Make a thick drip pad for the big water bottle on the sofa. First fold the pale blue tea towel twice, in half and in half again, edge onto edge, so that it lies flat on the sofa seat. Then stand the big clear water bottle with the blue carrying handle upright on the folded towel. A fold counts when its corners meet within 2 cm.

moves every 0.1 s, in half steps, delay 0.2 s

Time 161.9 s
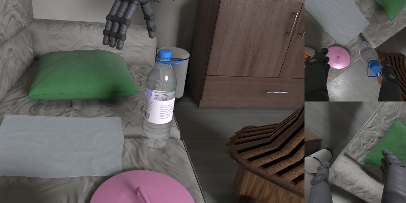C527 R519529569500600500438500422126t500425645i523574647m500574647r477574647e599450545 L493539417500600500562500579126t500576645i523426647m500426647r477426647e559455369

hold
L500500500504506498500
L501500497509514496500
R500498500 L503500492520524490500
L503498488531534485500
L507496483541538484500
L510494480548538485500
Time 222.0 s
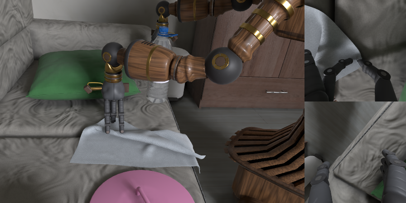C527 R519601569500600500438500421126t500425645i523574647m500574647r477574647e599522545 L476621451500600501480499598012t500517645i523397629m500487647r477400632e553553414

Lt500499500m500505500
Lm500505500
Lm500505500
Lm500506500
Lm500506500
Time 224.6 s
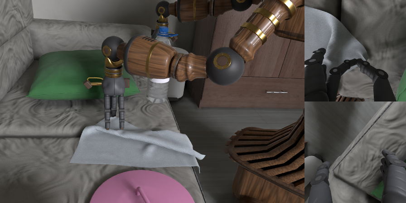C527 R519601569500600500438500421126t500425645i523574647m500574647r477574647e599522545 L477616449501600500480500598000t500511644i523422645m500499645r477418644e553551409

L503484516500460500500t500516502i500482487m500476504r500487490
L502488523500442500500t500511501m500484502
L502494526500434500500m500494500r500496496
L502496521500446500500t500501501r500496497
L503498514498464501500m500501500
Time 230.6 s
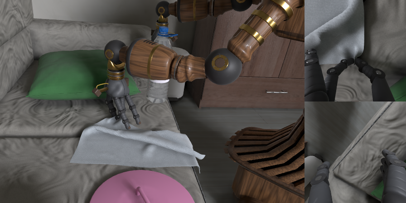C527 R519601569500600500438500421126t500425645i523574647m500574647r477574647e599522545 L479620454502600499429502570000t500508646i523406636m500491647r477404635e554554415

L500488500
Lr500504502
Li500502501r500505503
Lr500505503
Li500503502r500505502
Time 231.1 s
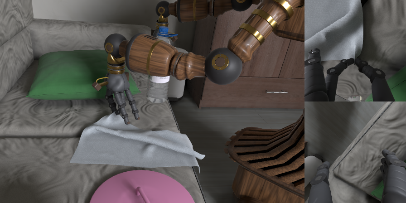C527 R519601569500600500438500421126t500425645i523574647m500574647r477574647e599522545 L479615454502600499429502570000t500508646i523411640m500491647r477412640e553553414

Li500503502
L499496494501510502500r500503501
L500492487501522502500i500501500r500504502
L500486473503538501500
L498478459503556501500i500501500
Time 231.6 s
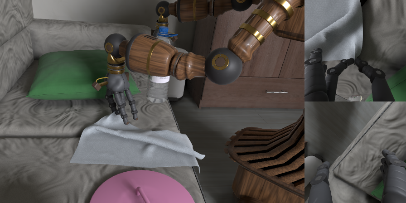C527 R519601569500600500438500421126t500425645i523574647m500574647r477574647e599522545 L479615453501600499431502572000t500508646i523414642m500491647r477419643e553553413

L495472444501566502500i500503502
L491468436501570502500i500504502
L485472429502572499500
L483478424502572499500i500501500
L481484420500570500500i500502500
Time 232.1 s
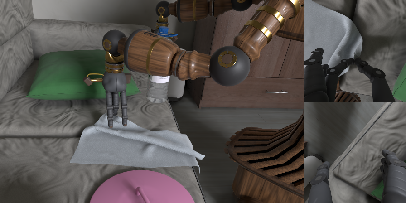C527 R519601569500600500438500421126t500425645i523574647m500574647r477574647e599522545 L477609441499600500477500597000t500507646i523417643m500491647r477422645e553547400

L479490421500570500500i500502501
L477498422500570500500i500503501
L477504422500570500500
L476510423500570500500
L475518426498570501500
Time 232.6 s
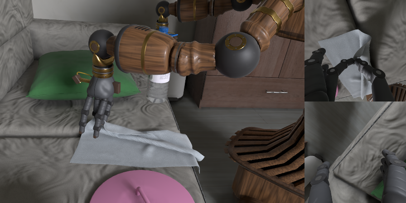C527 R519601569500600500438500421126t500425645i523574647m500574647r477574647e599522545 L472606420500600500543500591000t500507646i523421645m500491647r477422645e550536386

L475528430499568503500
L475534439501566502500
L479538452500558500500
L484538468498548501500
L489530483498534501500
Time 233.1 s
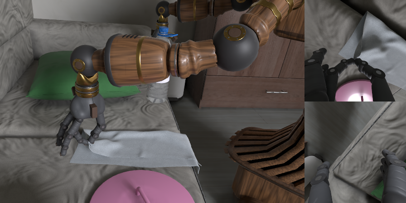C527 R519601569500600500438500421126t500425645i523574647m500574647r477574647e599522545 L465612400500600501589500546000t500507646i523423645m500491647r477422645e547533385

L494518492498520501500
L498510496498510501500
hold
hold
hold
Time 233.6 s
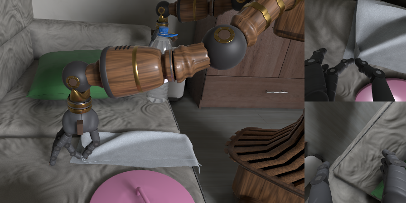C527 R519601569500600500438500421126t500425645i523574647m500574647r477574647e599522545 L463619395500600500598500520000t500507645i523423645m500491647r477422645e544535392

L496498500t500474483i500498499m500539473r500499499
L493498499t500485491i500490495m500526485r500490495
Lt500502497i500482490m500504496r500483490
Lt500511500i500482489m500492500r500479486
Lt500511500i500487491m500490500
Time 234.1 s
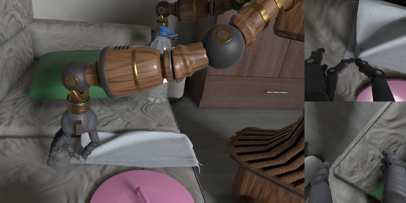C527 R519601569500600500438500421126t500425645i523574647m500574647r477574647e599522545 L462619395500600500598500520000t500508645i523417642m500492647r477417643e543535393

Lt500510501i500490492m500490501r500491493
Lt500504500i500494495m500496500r500495496
hold
Lm500501500
L497500499
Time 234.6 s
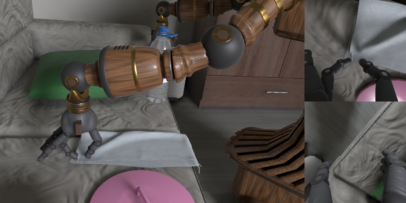C527 R519601569500600500438500421126t500425645i523574647m500574647r477574647e599522545 L462619395500600500598500520019t500519645i523398630m500482646r477397629e543535393

L492502497
L485504496
L479504499
L475502499
L471500496
L469496495
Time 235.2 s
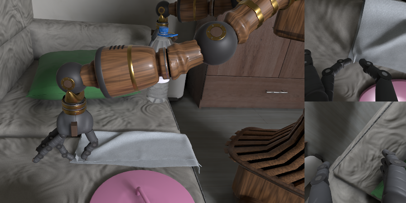C527 R519601569500600500438500421126t500425645i523574647m500574647r477574647e599522545 L458620394500600500598500520018t500519645i523398629m500483646r477397629e539534398

L475492499
L480480501
L484470499
L488462497
L492460497
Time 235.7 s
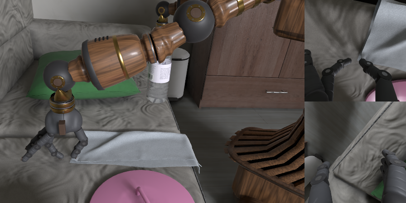C527 R519601569500600500438500421126t500425645i523574647m500574647r477574647e599522545 L452618394500600500598500520018t500519645i523398629m500483646r477397629e528525410

L495468498
L498478501
L500488500
hold
hold
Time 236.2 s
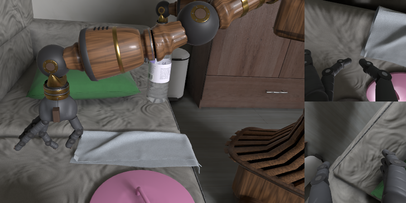C527 R519601569500600500438500421126t500425645i523574647m500574647r477574647e599522545 L449609394500600500598500520018t500519645i523398629m500483646r477397629e530526405

L503498501499500503500t500504500m500496500
L508498503499500507500t500512500m500488500
L516496501496500511500t500515500m500484500
L525496506495500513500m500488500
L532496511494502516500
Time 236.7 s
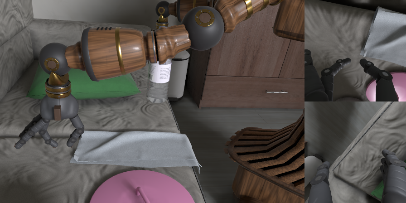C527 R519601569500600500438500421126t500425645i523574647m500574647r477574647e599522545 L450609394498600499598502520025t500522645i523398629m500479646r477397629e534528400

L537496513493502517500
L542494513492502520500
L545494516494502523500t500501500
L551494517493502526500
L556496519491502527500
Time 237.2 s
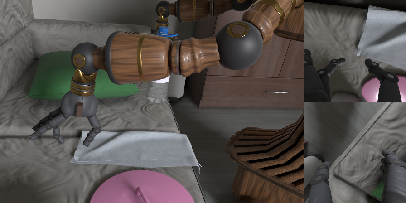C527 R519601569500600500438500421126t500425645i523574647m500574647r477574647e598521545 L458608396482598492596520518049t500534645i523398629m500467646r477397629e550530380

L562496521490504529500
L569494522491504531500
L576494523492502533500
L583496524491502536500
L590498525493504537500
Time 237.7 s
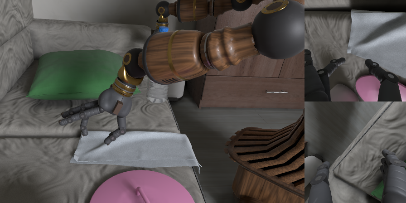C527 R519601569500600500438500421126t500425645i523574647m500574647r477574647e598522545 L474606401455588484588547512049t500534645i523398629m500467646r477397629e560516362

L598496523495504536500
L604496521497504535500
L605496520501504533500
L604496518502504530500
L605500515502504526500
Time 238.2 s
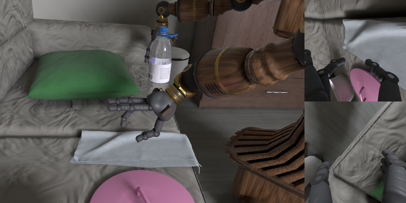C527 R519601569500600500438500421126t500425645i523574647m500574647r477574647e599522545 L499605408428567482567574506049t500534645i523398629m500467646r477397629e580521356

L607504514502504521500
L607510514501504520500
L606518513503504519500
L604528512502504517500
L600542513501504515500
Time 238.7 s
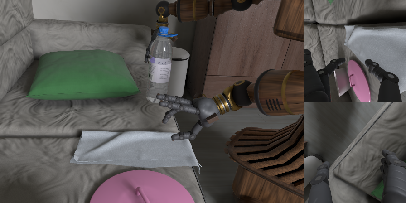C527 R519601569500600500438500421126t500425645i523574647m500574647r477574647e598522545 L528604413414549486549587505049t500534645i523398629m500467646r477397629e624533363

L591556513502504513500
L571568510502504508500
L550572507
L529568504501502502500
L514556502
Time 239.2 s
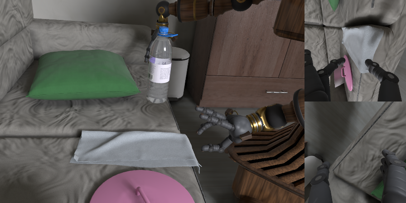C527 R519601569500600500438500421126t500425645i523574647m500574647r477574647e599522545 L553617417408538490537593505049t500534645i523398629m500467646r477397629e654535383

L507538501
L503522501499500498500
hold
hold
hold
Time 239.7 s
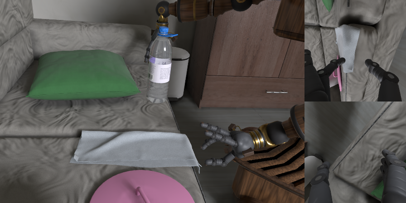C527 R519601569500600500438500421126t500425645i523574647m500574647r477574647e599522545 L558630418408537490537593504049t500534645i523398629m500467646r477397629e654541390

L495496494500500496500
L486490489501500493500
L476486483501500488500
L468484480501500484500
L465486479501500484500
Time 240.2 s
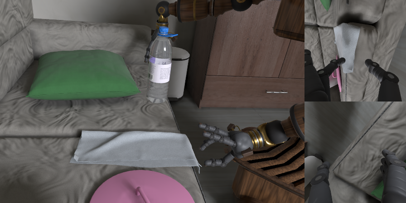C527 R519601569500600500438500421126t500425645i523574647m500574647r477574647e599522545 L556629416409540490540592505049t500534645i523398629m500467646r477397629e653540388

L465490479502500486500
L473498482501500488500
L480502487499500494500
L488504493
L494504496
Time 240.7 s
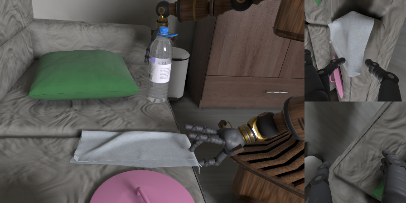C527 R519601569500600500438500421126t500425645i523574647m500574647r477574647e599522545 L548627411415552491552585506049t500534645i523398629m500467646r477397629e643537375

L497504499
hold
hold
hold
hold
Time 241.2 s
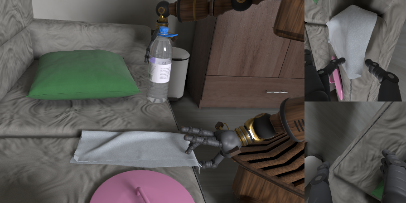C527 R519601569500600500438500421126t500425645i523574647m500574647r477574647e599522545 L546628410415553491552585505049t500534645i523398629m500467646r477397629e641537374

hold
L500500500
L500502500
L501502497
L500500496
L500500491
L500500487
L499500485
L497500486
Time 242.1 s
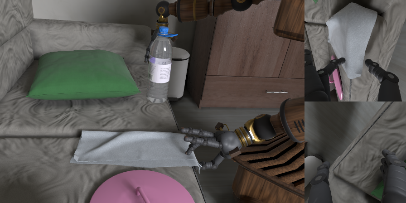C527 R519601569500600500438500421126t500425645i523574647m500574647r477574647e599522545 L546629409415553491552585505049t500534645i523398629m500467646r477397629e640537374

L498500487
L501500488
L500500491
hold
hold
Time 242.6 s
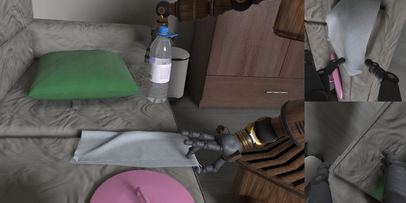C527 R519601569500600500438500421126t500425645i523574647m500574647r477574647e599522545 L546629405415553491552585505049t500534645i523398629m500467646r477397629e639535371

hold
L503500514
L503500525
L503500519
L501502506
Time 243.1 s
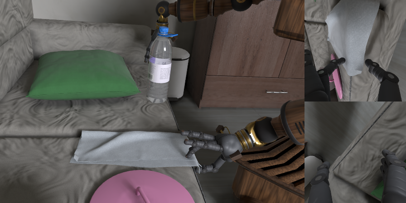C527 R519601569500600500438500421126t500425645i523574647m500574647r477574647e599522545 L546629407415553491552585505049t500534645i523398629m500467646r477397629e639536372

L498502501502500499500
L500502500
hold
hold
hold
hold
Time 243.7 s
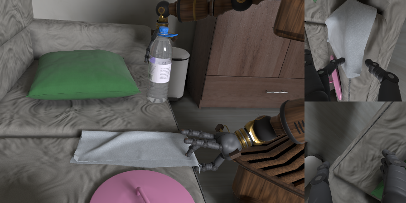C527 R519601569500600500438500421126t500425645i523574647m500574647r477574647e599522545 L546629408416553491553585506050t500534645i523398629m500466646r477397629e640537374

L500500500
hold
L500502500
hold
hold
Lm500502501
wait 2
Lm500503500
hold
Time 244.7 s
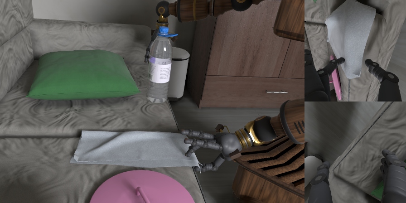C527 R519601569500600500438500421126t500425645i523574647m500574647r477574647e599522545 L546630408416553491552585506051t500534645i523398629m500466647r477397629e640537374

L498500496
L498500492
L499502489m500503499
L499502485
L499500485m500504499
L499500485
L500502487
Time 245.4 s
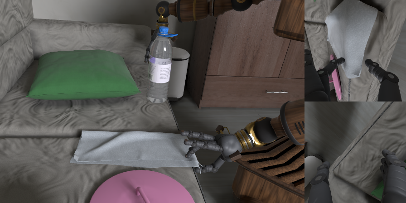C527 R519601569500600500438500421126t500425645i523574647m500574647r477574647e599522545 L546630406415553491552585506051t500534645i523398629m500466647r477397629e639536372

L498502487m500504500
hold
hold
Lm500505500
hold
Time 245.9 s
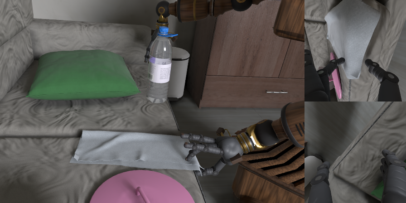C527 R519601569500600500438500421126t500425645i523574647m500574647r477574647e599522545 L546630403415553491552585506050t500534645i523398629m500466646r477397629e637535370

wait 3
Lm500505500
Lm500506500
hold
L501500497t500495500m500502500
L502496499m500501500
L504492498t500495500m500500499
L510486497499500503500t500495500
L515484495498500505500t500495499i500501501m500509498r500502501
L520488490499498507500t500498500i500499500m500501500r500501500
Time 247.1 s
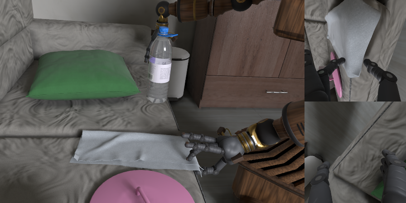C527 R519601569500600500438500421126t500425645i523574647m500574647r477574647e599522545 L546628403415553491552585506045t500530645i523398629m500467646r477397629e638534369

L520492490499500507500t500499500m500504501
L516494492498500505500m500503501r500499499
L511496495500500504500r500499500
Lt500494499i500501500m500509498
Lt500484496i500503502m500521493r500503503
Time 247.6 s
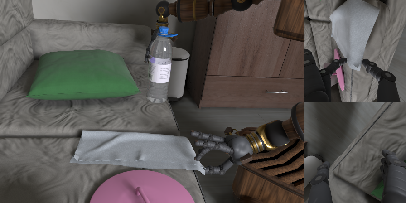C527 R519601569500600500438500421126t500425645i523574647m500574647r477574647e599522545 L551626401413548490548588505037t500527645i523398630m500472647r477398629e642532370

Lt500501500i500498498m500500501r500501501
Lt500505501i500498498m500494502
Li500495495r500499499
Li500497498
hold
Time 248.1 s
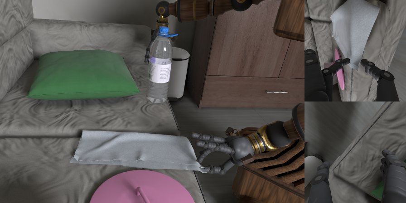C527 R519601569500600500438500421126t500425645i523574647m500574647r477574647e599522545 L551626401412547490547588505028t500524644i523402633m500478646r477398630e642531370

Li500496496
Li500497497
hold
hold
hold
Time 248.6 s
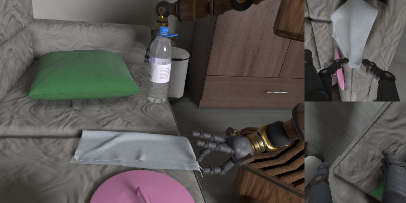C527 R519601569500600500438500421126t500425645i523574647m500574647r477574647e599522545 L551626401412547490547588505033t500527645i523398630m500476646r477398629e642531370

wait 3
L496500495
L490502494
L488500493
L488498495
L492498497
hold
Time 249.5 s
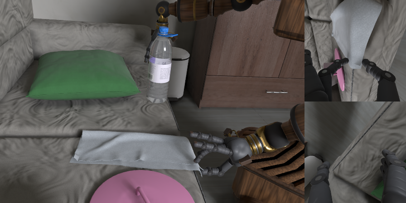C527 R519601569500600500438500421126t500425645i523574647m500574647r477574647e599522545 L549626399412547490547588505033t500527645i523398629m500476646r477398629e640531369

hold
hold
L502496499
L503490496
L504486498
L504486500
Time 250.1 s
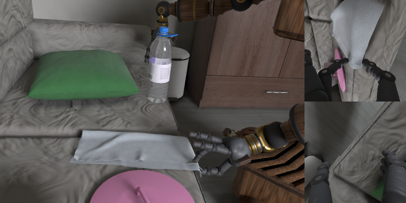C527 R519601569500600500438500421126t500425645i523574647m500574647r477574647e599522545 L549625399412547490547588505033t500527645i523398629m500476646r477398629e640531368

L503484501
L501484502
L500490500
hold
L500498500
